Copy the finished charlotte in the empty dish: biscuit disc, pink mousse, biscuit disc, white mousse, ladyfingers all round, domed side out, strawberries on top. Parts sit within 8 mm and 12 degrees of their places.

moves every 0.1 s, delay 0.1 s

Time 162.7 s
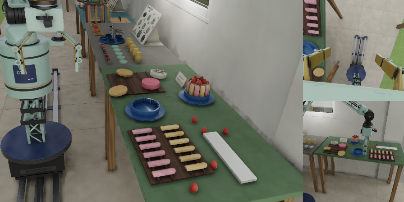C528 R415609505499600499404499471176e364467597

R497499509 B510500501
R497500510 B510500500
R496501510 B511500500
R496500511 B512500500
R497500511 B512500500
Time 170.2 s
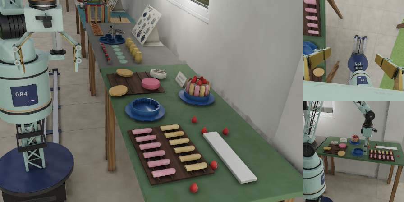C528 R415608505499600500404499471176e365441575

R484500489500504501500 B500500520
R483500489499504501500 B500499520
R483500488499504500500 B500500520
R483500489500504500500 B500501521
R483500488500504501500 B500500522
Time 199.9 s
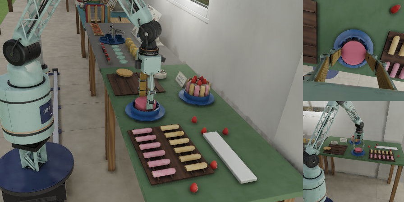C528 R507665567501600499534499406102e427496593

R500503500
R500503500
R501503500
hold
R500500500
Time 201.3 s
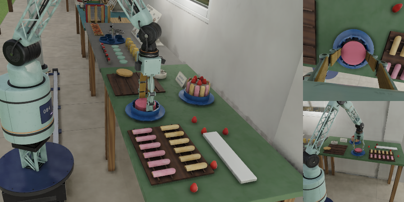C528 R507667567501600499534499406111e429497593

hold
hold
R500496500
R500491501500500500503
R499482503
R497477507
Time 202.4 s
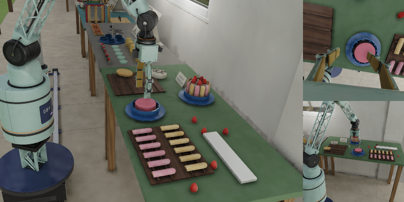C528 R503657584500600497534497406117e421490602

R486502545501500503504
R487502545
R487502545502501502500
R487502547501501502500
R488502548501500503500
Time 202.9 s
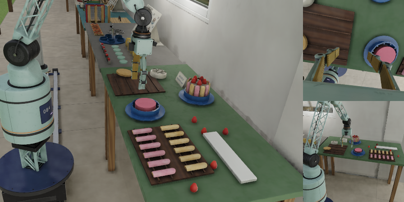C528 R495658609497600496533497406121e417487615

R487501547
R487500544502500502500
R486499542502501502500
R486500541502501503503
R486502544
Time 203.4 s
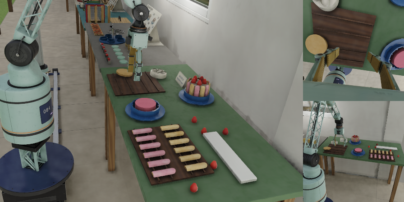C528 R488658634494600495533497406121e414485628

R486503547502500502500
R486503546501500502495
R487502544501501502500
R488501542502501503500
R489500540
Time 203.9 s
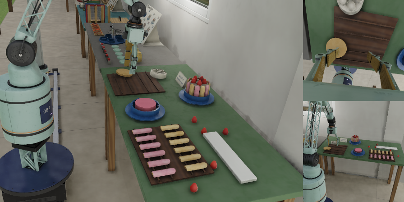C528 R481659658492599493532496405119e413486640

R490500537502500502500
R491501534502500502500
R492510524
R493519513502500501503
R495523504
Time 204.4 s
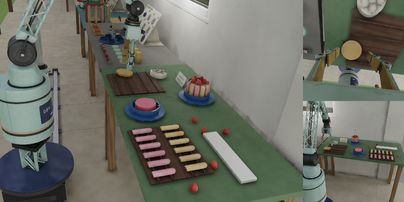C528 R476662675489599493532497405119e412487650

R497520501
R498515500502501500495
R498512500
R499509500500500500500
R500506500500500500506
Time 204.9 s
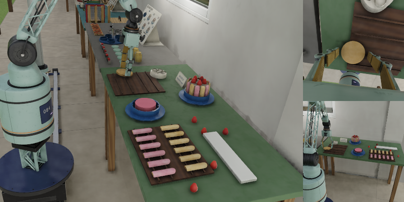C528 R474671676489599495532499405118e419491653

R500503500
hold
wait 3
R500500500500500500482
hold
hold
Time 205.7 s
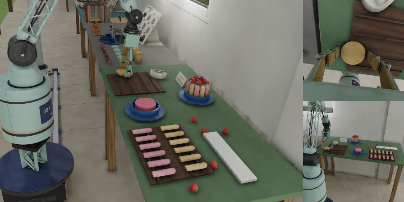C528 R474672676489599495532499405118e420492653

hold
hold
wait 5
R500497500
R500492500
R499484500
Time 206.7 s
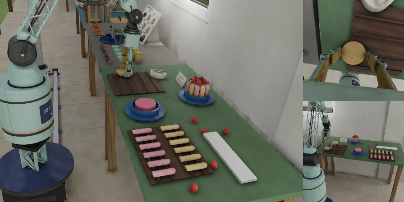C528 R474672676489599495532499405102e419491653

R499479498
R501475494
R504475488
R508483477500499500500
R511494466500499499500
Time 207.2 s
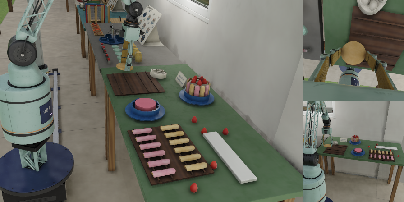C528 R475660673489599495532499405102e411486648

R513499461500500499500
R514498460500500499500
R514498459
R512497457499500498500
R513497458
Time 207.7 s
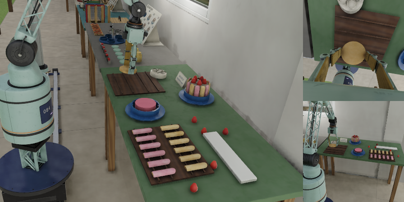C528 R481658652490600498533501405102e412485637

R514497459498500498500
R515498461498499498500
R514497461
R515498460499500498500
R515499459
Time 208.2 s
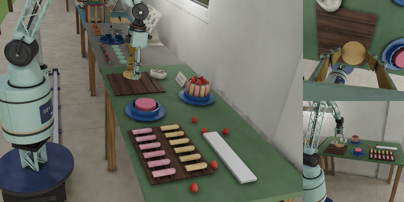C528 R489656630493600498533501406102e413485626

R514498457498500498500
R514498457498499498500
R512497456
R511497457498500498500
R511497458499500498500
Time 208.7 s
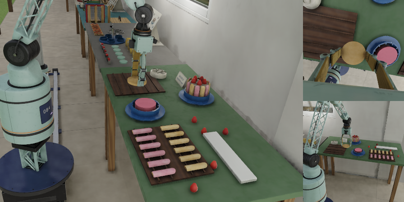C528 R496655607496600499534501406102e416486614

R512497459499500498500
R512499461498500498500
R510499465498500498500
R510499468
R512499471
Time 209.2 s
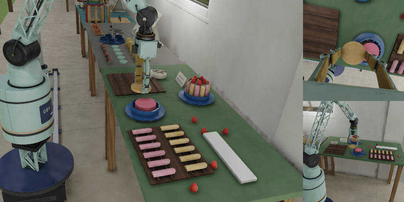C528 R502653585498600500534501406102e418488603

R511499474499499498500
R509500475
R506503478
R505506483
R503510490
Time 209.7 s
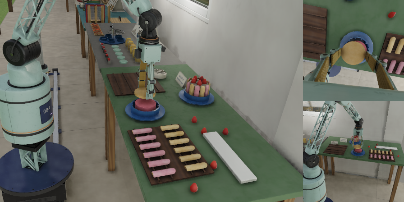C528 R507653570500600500535500406102e421491596

R502514496
R501514500
R500509501
R500505501
R501504500
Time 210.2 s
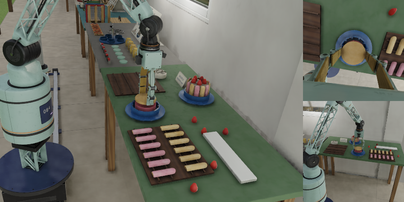C528 R508659568500600499535500406102e425494594

hold
hold
hold
R500501500
R500502500
R500503500
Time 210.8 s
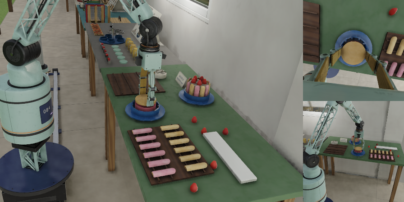C528 R508661568500600499535499406102e426494594

R500504500
R501504500
R501503500
R500502500
R500501499
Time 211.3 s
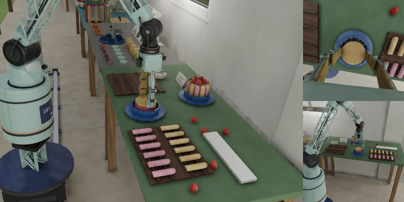C528 R508663568500600499535499406102e427495594

R500501499
hold
hold
R500501500500500500512
hold
hold
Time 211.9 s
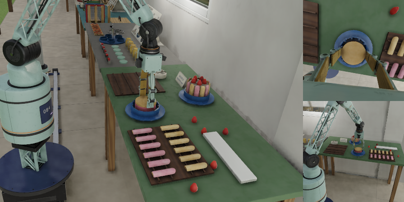C528 R508663568500600500535499406103e427495593

hold
hold
hold
R500495500
R500489501500500500504
R500484507
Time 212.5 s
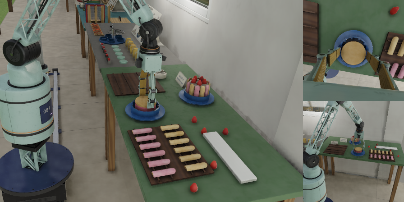C528 R508662568500600499535499406114e427495593

R501483515
R505487527
R508494538499499501500
R509498545499499502500
R508498547
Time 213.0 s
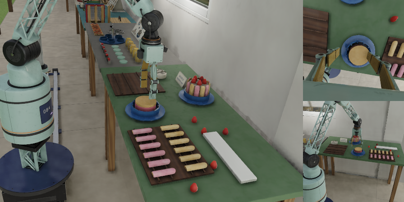C528 R510655579500600498535498406118e424492601

R508500547501499501500
R508502547501499502500
R508502547
R507501547501499501500
R507501547501499501500
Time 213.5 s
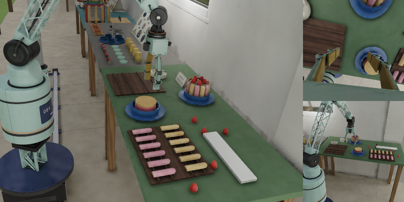C528 R515655605497600496536498407118e428493614

R508502547
R508502546501499501500
R507501545
R508502545502500501500
R508501544502500501500
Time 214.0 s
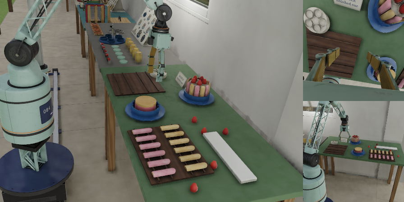C528 R519656631495600495538497407118e432496628

R509503545501499501500
R509503545501499501504
R510503545501499501500
R509501545501499501500
R508501545501499501500
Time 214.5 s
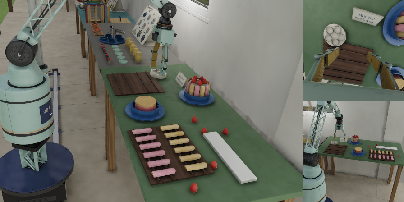C528 R524657656493600494539498408122e437501641

R507502543501499501497
R506502540
R504506535502500501506
R502514523
R500522511
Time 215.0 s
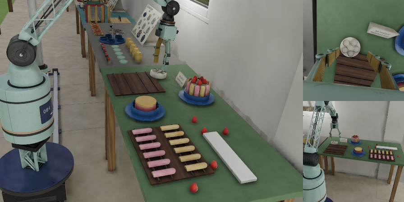C528 R528658678490599494540498408118e442507653

R499524503
R499521500501500499500
R499517499
R498513499
R499509499
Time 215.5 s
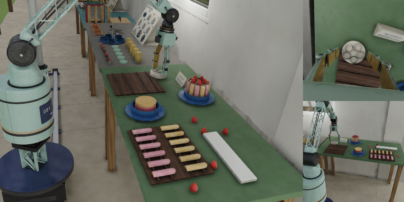C528 R527670681490599494540499408118e447512656

R499505500
R500502500
hold
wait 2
R500500500500500500481
hold
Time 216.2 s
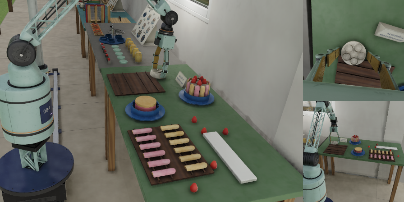C528 R527672681491599495540499408118e448513656

hold
hold
hold
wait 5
R500497499
R500493499
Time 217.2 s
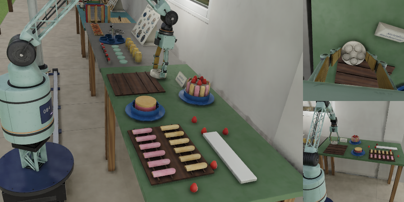C528 R527672681491599495540499408101e448513656

R500486500
R500479500
R500471500
R499468497
R497473487500501500500
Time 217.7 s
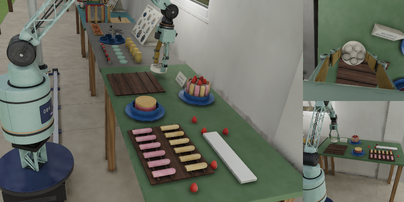C528 R527661681491599495540499408101e444509655

R496481475500502500500
R495491465500502500500
R493497460500502500500
R494499457500503500500
R496496457500503499500
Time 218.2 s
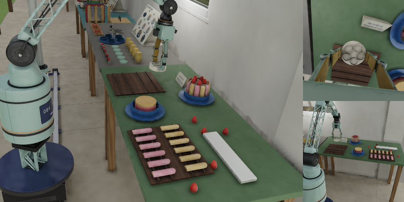C528 R524655664492600496537499407101e437502646

R495495457500503499500
R494494458499503499500
R493495458499503499500
R492496460499502500500
R493496460499502499500
